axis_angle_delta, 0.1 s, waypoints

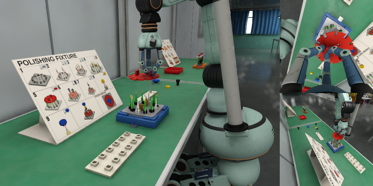R 214 285 198, -2 -1 -100, 100 -3 -2, 3, tips 0 -12 146, 4 6 145, -7 6 145. Base. Camera -66 1028 347, 38 -88 -29, -92 -40 0

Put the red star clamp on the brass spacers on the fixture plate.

position: 0.0 0.2 -5.9; rotation: 0.49 0.08 -0.87 0.9; gripper: 0.1; thumb: 0.0 1.7 -1.0; index: -1.4 -1.2 -1.1; middle: 1.5 -1.1 -1.1
base: 0.0 0.0 0.0
